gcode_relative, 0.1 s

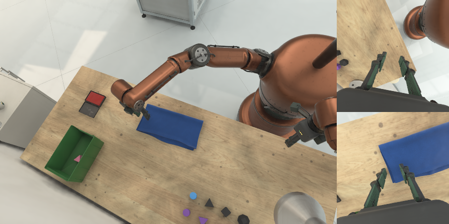R 606 -684 957, -1 5 -100, -3 100 5, 46. L 510 -12 1109, 0 0 -100, -73 68 0, 46. Camera 861 -232 1972, -29 -30 -91, -43 89 -16

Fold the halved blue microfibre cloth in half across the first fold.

T1 G91 G1 X0.0 Y-0.9 Z-9.3 A0.1 B-0.2 C0.2 S46.4
T2 G91 G1 X0.1 Y-0.1 Z-0.6
